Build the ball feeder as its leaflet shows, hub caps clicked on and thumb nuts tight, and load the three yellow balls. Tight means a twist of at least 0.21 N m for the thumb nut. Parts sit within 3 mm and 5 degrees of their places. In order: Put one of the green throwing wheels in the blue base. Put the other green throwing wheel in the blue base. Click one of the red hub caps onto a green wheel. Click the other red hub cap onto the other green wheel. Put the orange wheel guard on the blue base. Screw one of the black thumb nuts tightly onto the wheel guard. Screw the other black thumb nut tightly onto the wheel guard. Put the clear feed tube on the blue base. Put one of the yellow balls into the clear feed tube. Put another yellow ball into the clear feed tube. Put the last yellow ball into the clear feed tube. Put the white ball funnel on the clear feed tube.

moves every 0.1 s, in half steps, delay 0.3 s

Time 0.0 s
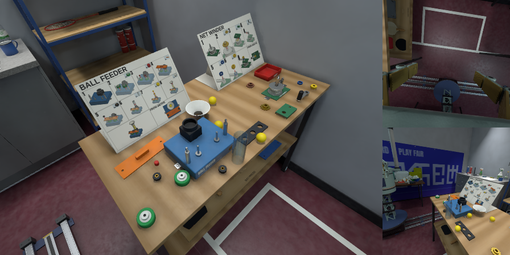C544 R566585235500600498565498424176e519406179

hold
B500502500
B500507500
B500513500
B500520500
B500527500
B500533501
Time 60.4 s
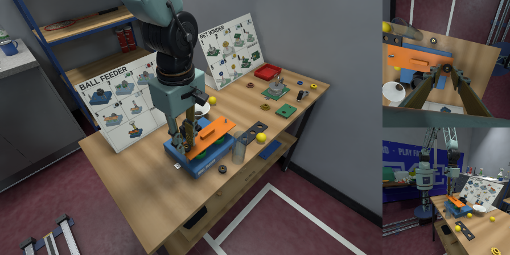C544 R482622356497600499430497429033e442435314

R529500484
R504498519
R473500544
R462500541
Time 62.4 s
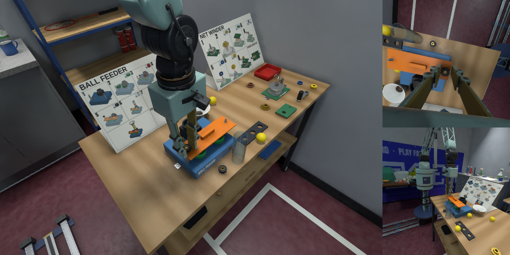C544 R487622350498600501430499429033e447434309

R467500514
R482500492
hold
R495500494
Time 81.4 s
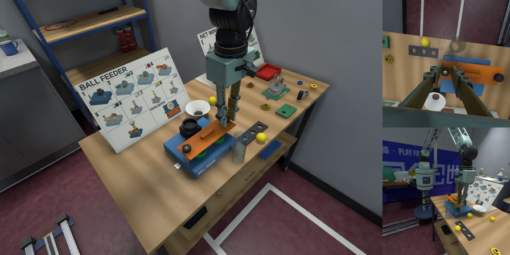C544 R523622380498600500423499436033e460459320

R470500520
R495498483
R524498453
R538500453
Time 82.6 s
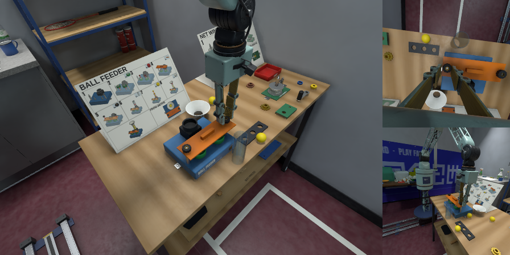C544 R518623387498600499423498436033e456460324

R530498480
R508500517
R477504546
R463502545
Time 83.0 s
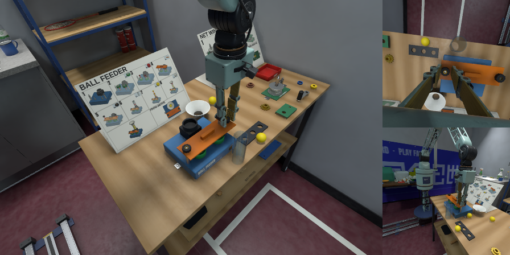C544 R523623381498600501423499436033e460459320

R470500520
R482500495
R492498491
hold
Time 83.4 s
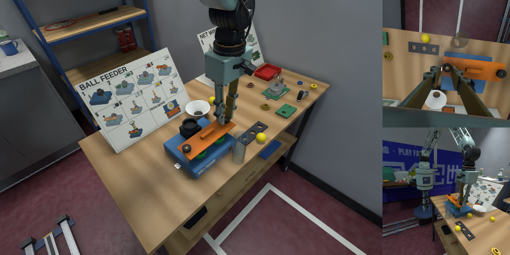C544 R518623388498600499423497436033e456460324

hold
R518498469
R539498450
R538498465
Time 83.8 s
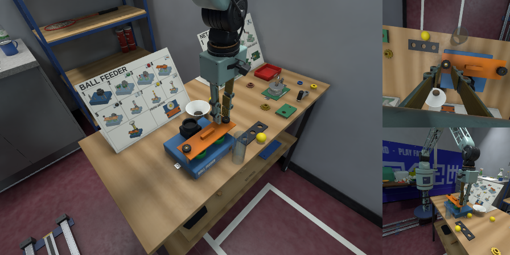C544 R517623387499600501424499436034e456458324

R521498499
R492500535
R470500550
R468500536
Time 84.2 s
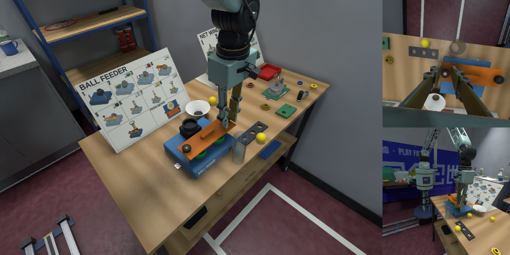C544 R523622381498600501423499436033e460459320

R481500504
R510500469
R534500452
R538500467
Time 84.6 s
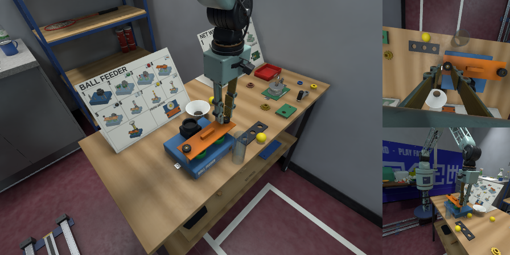C544 R518623387498600499423498436033e456460324

R524502497
R492504532
R470504550
R466502537
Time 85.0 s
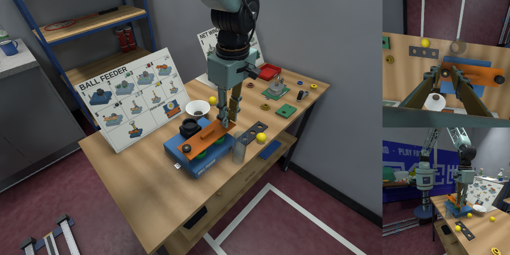C544 R524622381498600501423499436034e460459320

R476502509
R508500471
R531498454
R523502475
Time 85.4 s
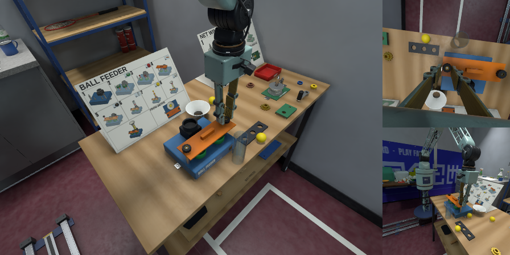C544 R518623387498600499423498436033e456460324

R501502507
R491504519
hold
hold
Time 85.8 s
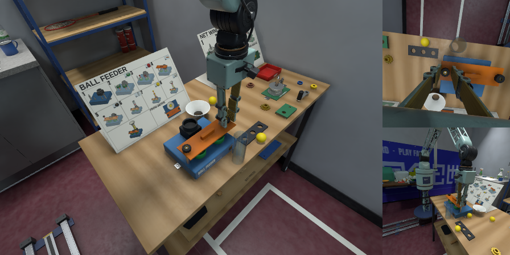C544 R522623382498600500423498436034e459460321

hold
R500498500501500501467
hold
R501500499500500500500
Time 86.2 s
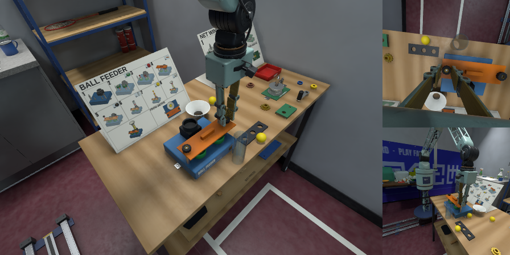C544 R521624384498600500423498436033e458460322

hold
R501500501500504500500
R501500501500524500500
R501500501500548500500
